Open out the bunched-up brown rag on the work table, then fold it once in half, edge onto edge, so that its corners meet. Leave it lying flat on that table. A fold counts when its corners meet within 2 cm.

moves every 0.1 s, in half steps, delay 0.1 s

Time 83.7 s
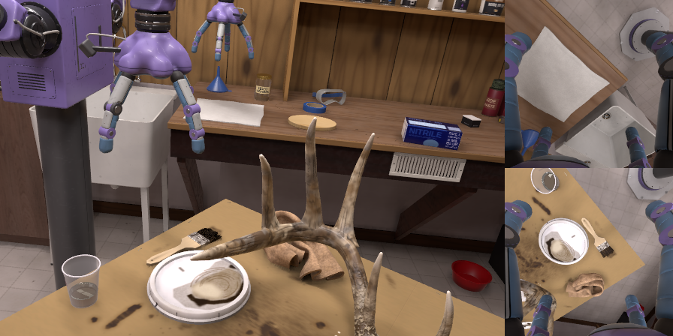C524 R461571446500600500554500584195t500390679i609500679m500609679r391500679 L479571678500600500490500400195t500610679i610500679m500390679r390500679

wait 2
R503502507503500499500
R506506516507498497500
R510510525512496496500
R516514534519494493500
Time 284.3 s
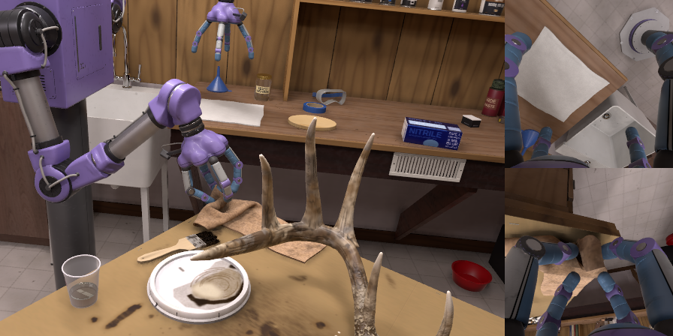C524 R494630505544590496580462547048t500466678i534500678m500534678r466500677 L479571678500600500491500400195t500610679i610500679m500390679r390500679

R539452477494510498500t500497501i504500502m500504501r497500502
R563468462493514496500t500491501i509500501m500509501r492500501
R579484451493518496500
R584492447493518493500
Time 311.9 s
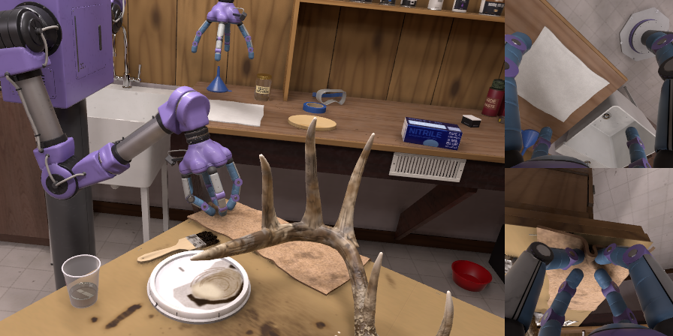C524 R493639498535592483589473535026t500479677i521502678m500524679r476500679 L479571678500600500491500400195t500610679i610500679m500390679r390500679

R495510497t500502502i497498502m500494500r506500500
R494510498t500502502i497498502m500494500r506500500
R496510500t500502501i497498501m500494499r506500499
R497512498t500503501i496498500m500494499r506500499
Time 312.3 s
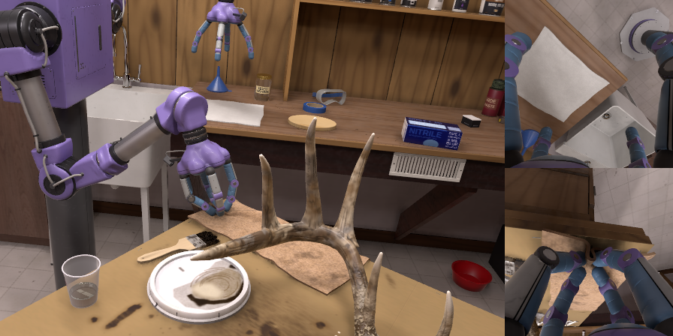C524 R492640498535592483589472535014t500485678i516503678m500518679r482500679 L479571678500600500491500400195t500610679i610500679m500390679r390500679

R495512497t500503501i496497500m500494499r506500499
R494512498t500503501i501496501m500494500r505500500
R494512498t500503501i501495500m500494499r505500500
Rt500504501m500492499r506500500
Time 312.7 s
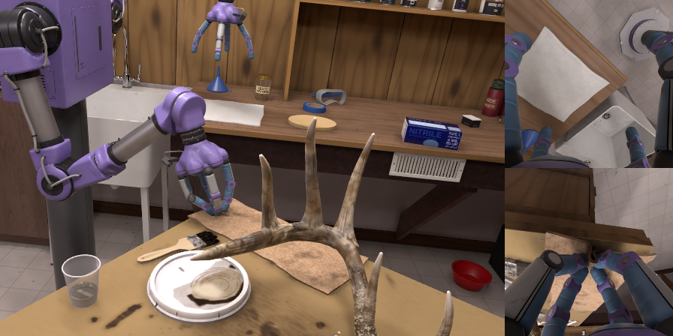C524 R491640497536592483589472535008t500489678i515506679m500517681r486500680 L479571678500600500491500400195t500610679i610500679m500390679r390500679

Rt500498500m500496497r507500499
Rm500496497r508500500
Rr510500500
R498512499r510500499
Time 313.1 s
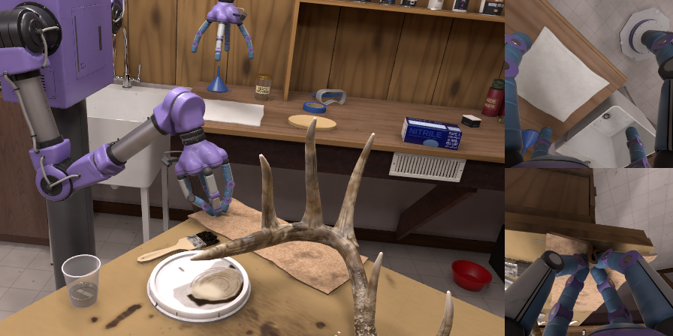C524 R491640497536592483589472535008t500488678i516505678m500517680r489500683 L479571678500600500491500400195t500610679i610500679m500390679r390500679

Rt500506497i490495495m500485492r516500489
R498506496t500516491i476495485m500471482r530500476
R497496493500500500500t500524484i465495474m500460470r541499463
R498482492499500497500t500524483i465495474
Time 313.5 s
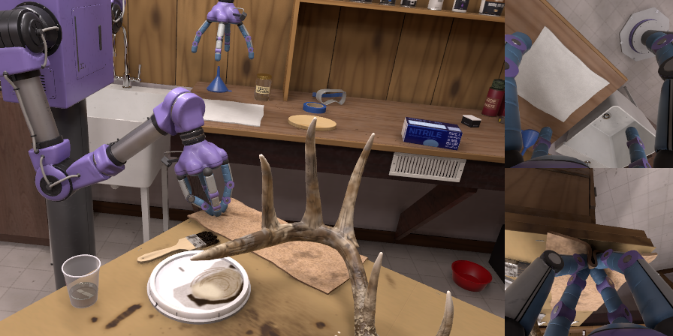C524 R491640497536592483589472535003t500490677i514505677m500512679r492499681 L480571678500600500491500400195t500610679i610500679m500390679r390500679

R499470490499500494500r540501466
R499466490499500494500
R499470490498500496500
R500476493498500496500
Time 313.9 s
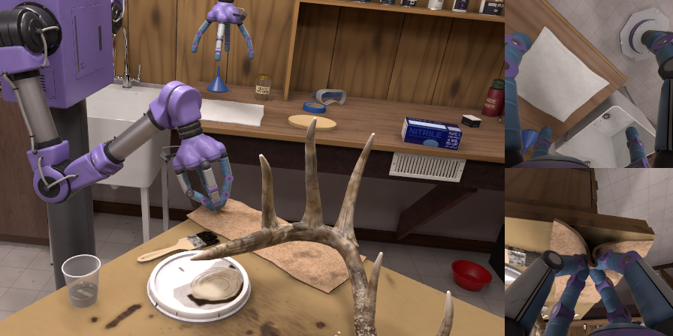C524 R490633495539590482588469536002t500490677i514505677m500512678r492500680 L479571678500600500491500400195t500610679i610500679m500390679r390500679

R499486497
R498496499
R500500500
hold
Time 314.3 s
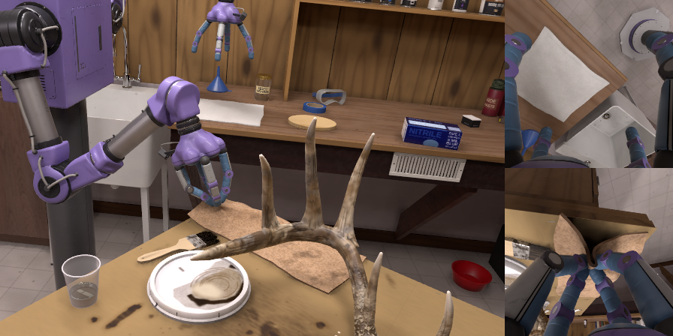C524 R490632494540590481588468536002t500490677i514505677m500512678r492500680 L479571678500600500491500400195t500610679i610500679m500390679r390500679

hold
hold
R508482495499500497500
R516464489499502494500
R523452486498502492500
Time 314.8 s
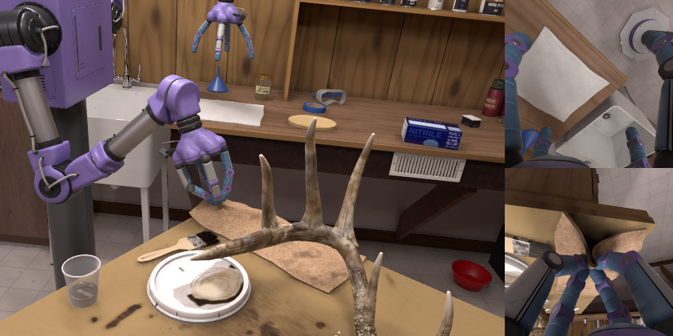C524 R492628493542589481587467535002t500490677i514505677m500512678r492500680 L479571678500600500491500400195t500610679i610500679m500390679r390500679

R527450484497502491500
R532450480497502491500
R537452476497502491500
R542456472495502492500
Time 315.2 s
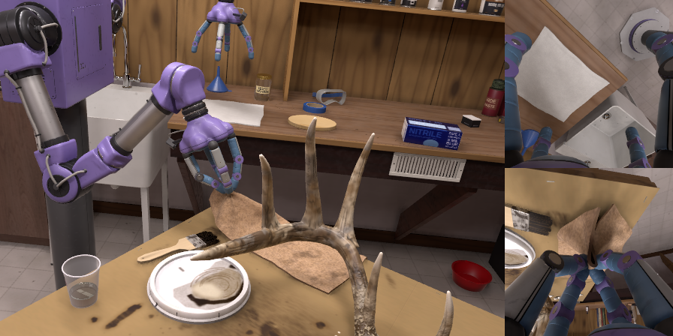C524 R499617489547586478586462535002t500490677i514505677m500512678r492500680 L480571678500600500491500400195t500610679i610500679m500390679r390500679

R546460470495502492500
R549464468495500492500
R552466467497500491500
R553470465497502491500
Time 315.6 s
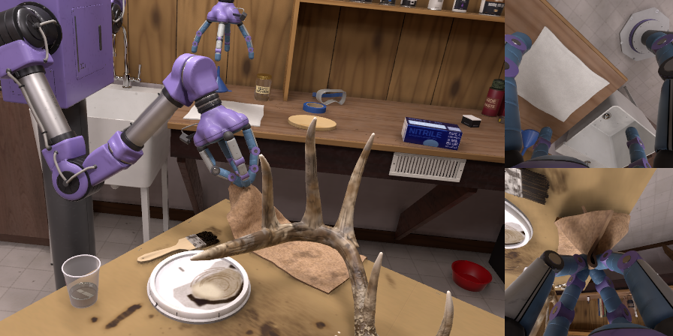C524 R510609482551582475584459536002t500490677i514505677m500512678r492500680 L479571678500600500491500400195t500610679i610500679m500390679r390500679

R553476465495502492500
R556486465497502493500
R557494463497502493500
R558504461
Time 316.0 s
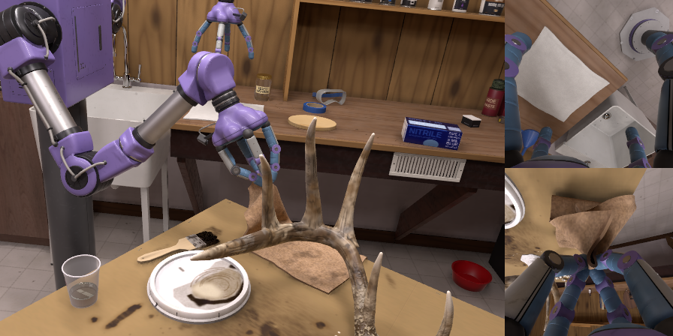C524 R522606474554580473583456535002t500490677i514505677m500512678r492500680 L479571678500600500491500400195t500610679i610500679m500390679r390500679

R557512463496502495500
R557516463
R553518465498502496500
R551522466498502496500
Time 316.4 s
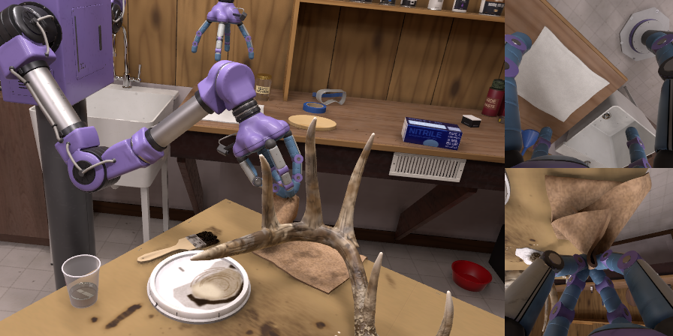C524 R534609466554579471583455534002t500490677i514505677m500512678r492500680 L479571678500600500491500400195t500610679i610500679m500390679r390500679

R547526468
R543528473498500496500
R540530476495502497500
R537532476
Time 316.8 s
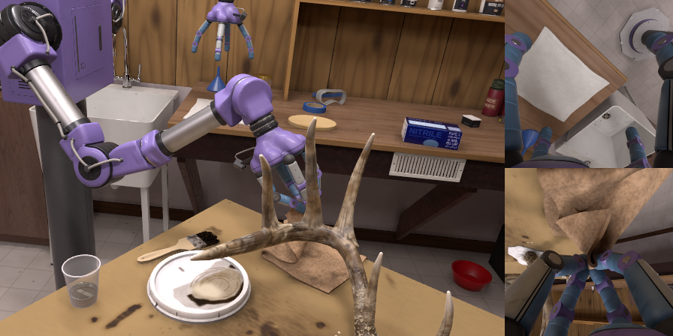C524 R544614460555578470582455534002t500490677i514505677m500512678r492500680 L479571678500600500491500400195t500610679i610500679m500390679r390500679

R536532478
R530530479499502497500
R525524483
R515514491
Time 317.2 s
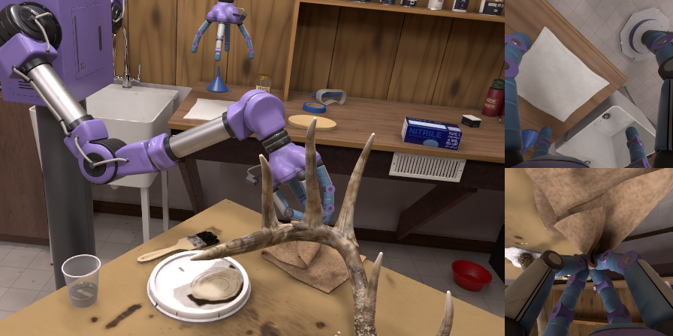C524 R551620456555577469582455534002t500490677i514505677m500512678r492500680 L479571678500600500491500400195t500610679i610500679m500390679r390500679

R507506497498500499500
hold
R499502502
hold
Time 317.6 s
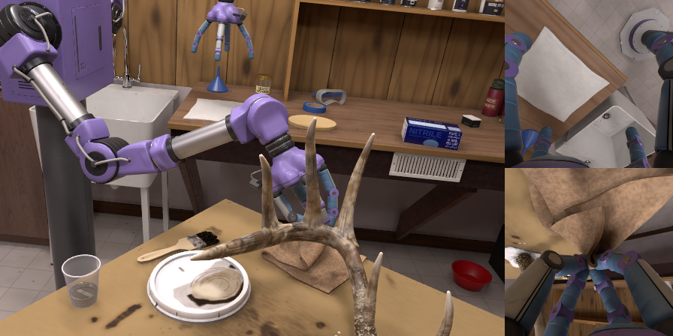C524 R551621455556577468582455534002t500490677i514505677m500512678r492500680 L479571678500600500491500400195t500610679i610500679m500390679r390500679

hold
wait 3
R510512492498500499500
R520526487497498501500
R525532483497498501500
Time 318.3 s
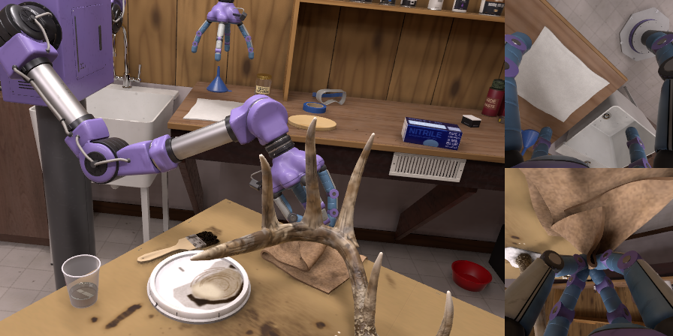C524 R553623454556576468582455534002t500490677i514505677m500512678r492500680 L479571678500600500491500400195t500610679i610500679m500390679r390500679

R527530484497496498500
R524530485497496498500
R520530487497498498500
R519528489497498498500
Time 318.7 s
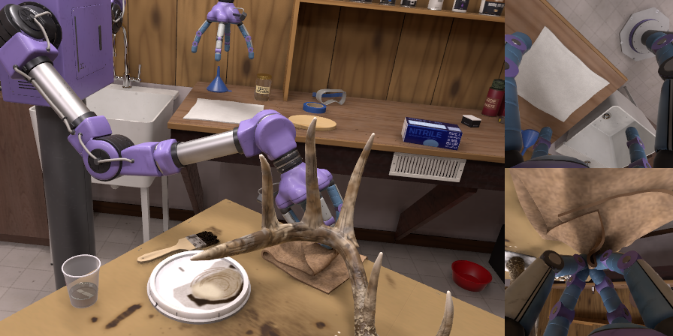C524 R558629451557576468581455537002t500490677i514505677m500512678r492500680 L479571678500600500491500400195t500610679i610500679m500390679r390500679

R515526491496496500500
R515526491496496500500
R513524492497498498500
R508514495
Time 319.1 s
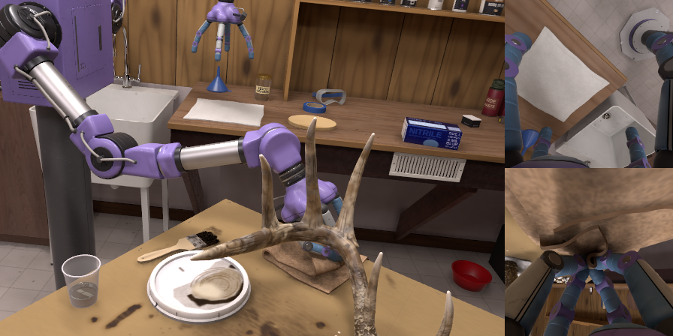C524 R562635449558575467580456540002t500490677i513506677m500512678r492500680 L479571678500600500491500400195t500610679i610500679m500390679r390500679

hold
hold
hold
hold
R491482506
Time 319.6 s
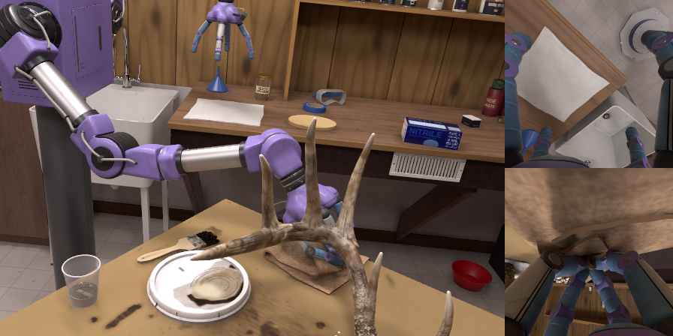C524 R562636448558574466580456541002t500490677i513506677m500512678r492500680 L479571678500600500491500400195t500610679i610500679m500390679r390500679

R482464512502500501500
R475450517503500502500
R473444520505500503500
R469444523
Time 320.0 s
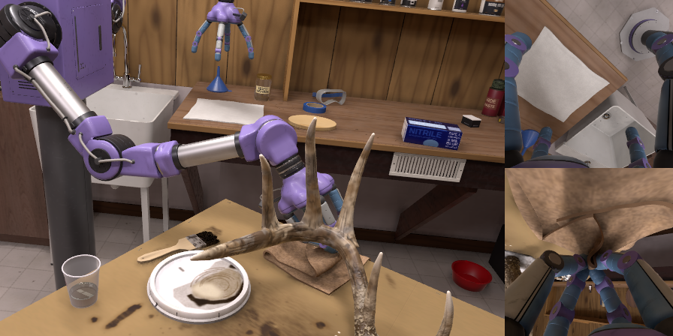C524 R557627452557575468580456540002t500490677i513506677m500512678r492500680 L480571678500600500491500400195t500610679i610500679m500390679r390500679

R466446523503502502500
R462450525505502503500
R460450529505500503500
R456456531504498505500
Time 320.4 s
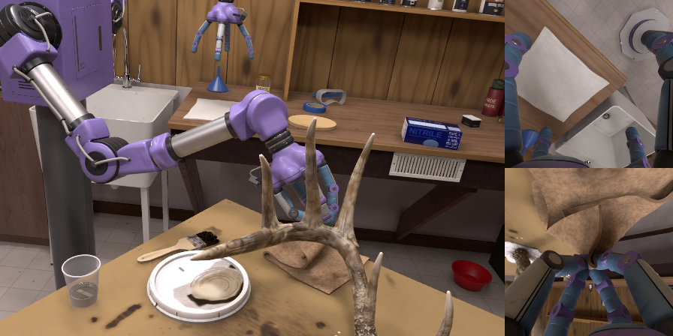C524 R549616458556577470581455538002t500490677i513506677m500512678r492500680 L480571678500600500491500400195t500610679i610500679m500390679r390500679

R452460533
R451466532503500502500
R449476534505500503500
R449488534
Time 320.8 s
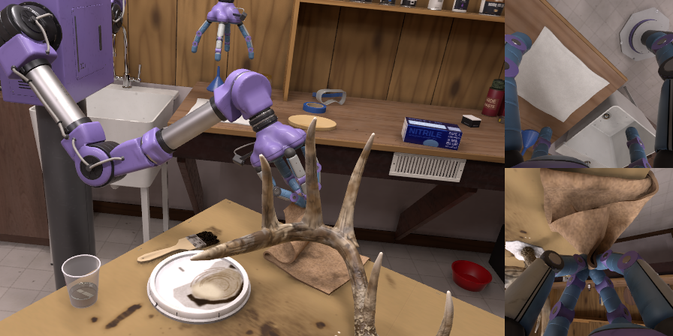C524 R539609465556578472581456538002t500490677i513506677m500512678r492500680 L479571678500600500491500400195t500610679i610500679m500390679r390500679

R451498535504500505500
R452506533
R453512532502498504500
R460512529502498504500
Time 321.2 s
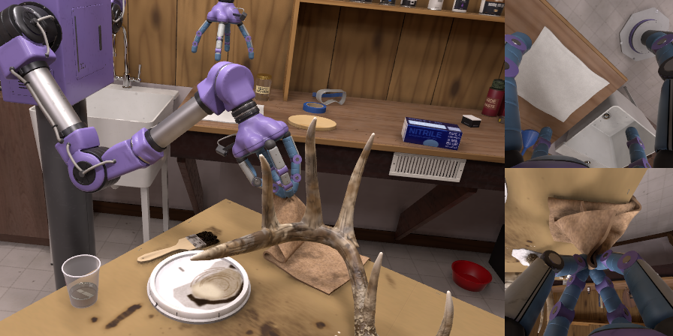C524 R528610472554580473582457537002t500490677i513506677m500512678r492500680 L480571678500600500491500400195t500610679i610500679m500390679r390500679

R468510524502500504500
R480506513
R492502505
R499500502502500501500
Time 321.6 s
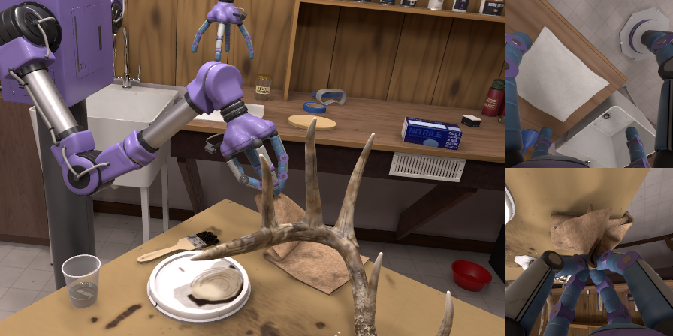C524 R524611475553580474583457537002t500490677i513506677m500512678r492500680 L479571678500600500491500400195t500610679i610500679m500390679r390500679

hold
hold
hold
hold
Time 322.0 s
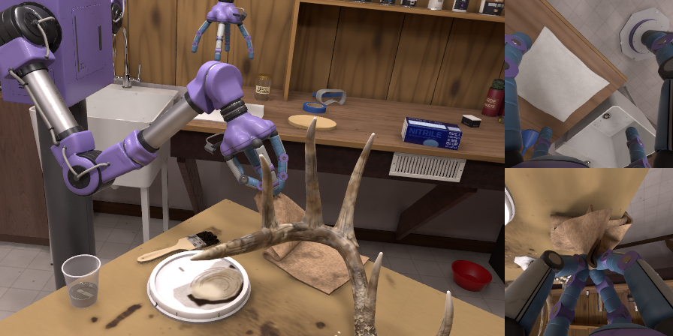C524 R524611476553581474583457537002t500490677i513506677m500512678r492500680 L479571678500600500491500400195t500610679i610500679m500390679r390500679

hold
hold
hold
hold
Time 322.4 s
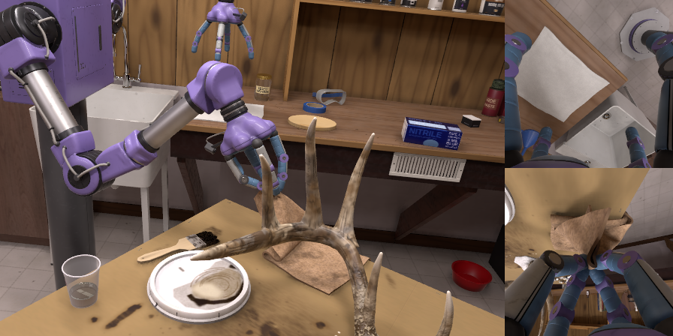C524 R524611476553581474583457537002t500490677i513506677m500512678r492500680 L479571678500600500491500400195t500610679i610500679m500390679r390500679

R497500501
R483496508500498500500
R466490516500496500500
R453486522503496499500
R450486522503496499500
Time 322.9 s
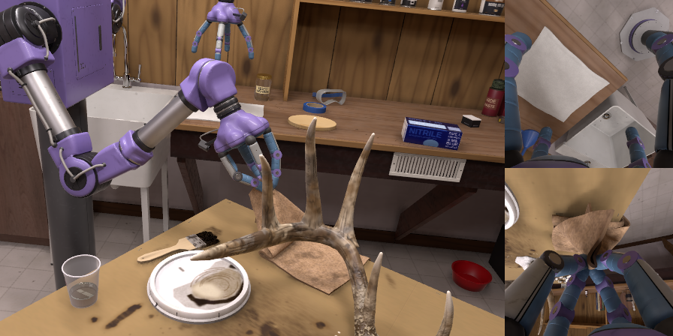C524 R517609479554581476582457538002t500490677i513506677m500512678r492500680 L479571678500600500491500400195t500610679i610500679m500390679r390500679

R449488524502494501500
R450490525503494502500
R453494522504494500500
R452498519504494500500
